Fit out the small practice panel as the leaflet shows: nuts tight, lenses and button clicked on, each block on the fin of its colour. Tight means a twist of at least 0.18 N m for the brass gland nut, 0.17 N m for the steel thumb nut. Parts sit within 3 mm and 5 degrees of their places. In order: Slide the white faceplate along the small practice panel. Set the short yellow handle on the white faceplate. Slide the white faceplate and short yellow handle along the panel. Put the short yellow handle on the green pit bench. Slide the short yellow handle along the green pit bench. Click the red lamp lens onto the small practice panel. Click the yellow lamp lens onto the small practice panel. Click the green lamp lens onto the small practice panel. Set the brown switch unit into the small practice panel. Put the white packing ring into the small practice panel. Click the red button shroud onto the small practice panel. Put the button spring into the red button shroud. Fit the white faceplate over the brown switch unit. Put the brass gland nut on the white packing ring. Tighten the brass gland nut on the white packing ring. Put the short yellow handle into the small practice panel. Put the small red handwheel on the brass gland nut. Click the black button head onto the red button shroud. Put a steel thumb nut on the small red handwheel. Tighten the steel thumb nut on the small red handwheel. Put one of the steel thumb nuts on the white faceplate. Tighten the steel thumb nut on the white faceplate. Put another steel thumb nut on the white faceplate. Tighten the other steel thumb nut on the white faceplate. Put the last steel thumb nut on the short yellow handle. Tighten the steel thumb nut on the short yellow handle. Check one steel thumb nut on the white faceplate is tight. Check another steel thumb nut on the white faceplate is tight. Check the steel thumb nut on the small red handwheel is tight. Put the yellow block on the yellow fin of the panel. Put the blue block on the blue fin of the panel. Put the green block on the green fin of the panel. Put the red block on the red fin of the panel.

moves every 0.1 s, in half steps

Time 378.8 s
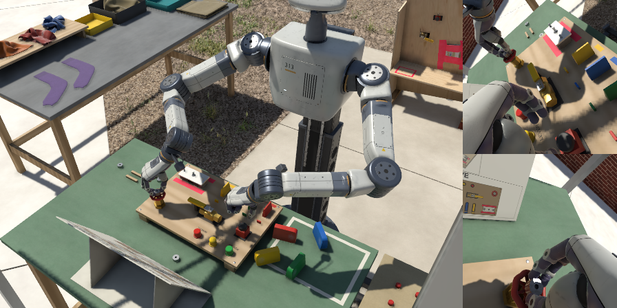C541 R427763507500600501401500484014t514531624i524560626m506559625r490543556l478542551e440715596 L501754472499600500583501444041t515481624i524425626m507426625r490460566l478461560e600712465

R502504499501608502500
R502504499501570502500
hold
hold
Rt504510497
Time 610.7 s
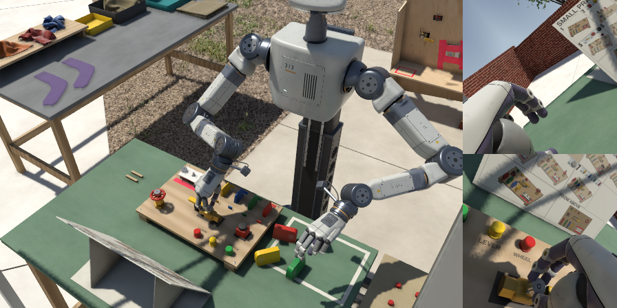C541 R474768491500600500426500433010t508535622i525557624m505563626r490541557l479541552e461740583 L546751429463587467564550558041t515481624i524425626m507426625r490460566l478461560e658720486

Rt500499500i500501501m503500500r500499501l500500501
Rt500497500i500503500m502503500
R497498502t500495500i500504500m502505500
R497498502500500500500t504490501i500510500m501508499r500500503l500500502
Rt505491501i499510499m499505499r500500504
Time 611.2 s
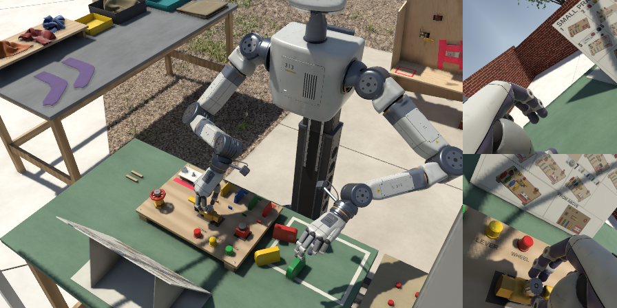C541 R474767492500600500425500434022t508529623i525564625m508568626r490540559l478540553e460740583 L546750429463587467564550558041t515481624i524425626m507426625r490460566l478461560e658720486

Rt506495501i498507500r500499503l501498503
Ri499502500m499499500r500500502l501498503
R502498499m499499500r500500502l501499503
R503494500r500500502
R501486502r500500502l500500502
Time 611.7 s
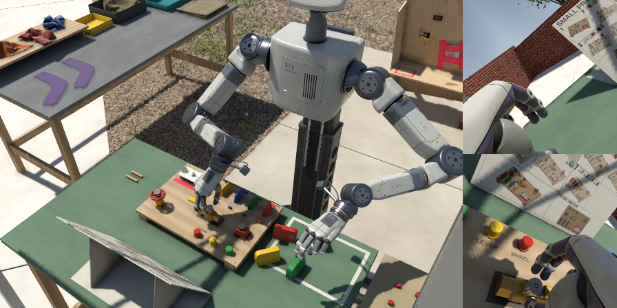C541 R474767492500600500425500433031t514524624i524570625m507570625r490540563l479539558e460739582 L546750429463587467564550558041t515481624i524425626m507426625r490460566l478461560e658720486

R500480500t501500500r500500502
R496476505500496500500
R496476515500488500500r500501501
R491482537500474500500
R488490560500458500500
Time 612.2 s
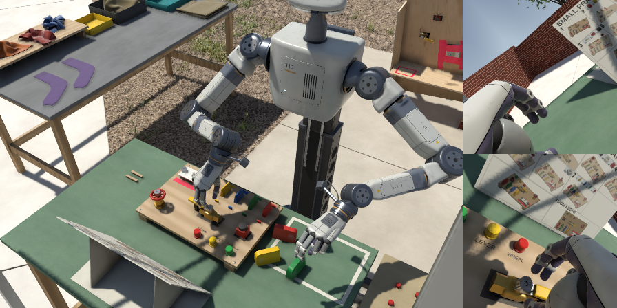C541 R473762495500600500431500427031t515524624i524570625m506570625r490540566l479539559e457737586 L546751429463587467564550558041t515481624i524425626m507426625r490460566l478461560e658720486

R482498576500446500500e445466610
R480502580500442500500e445454620
R479506581502442499500
R482506579500442497500
R482508579500442497500
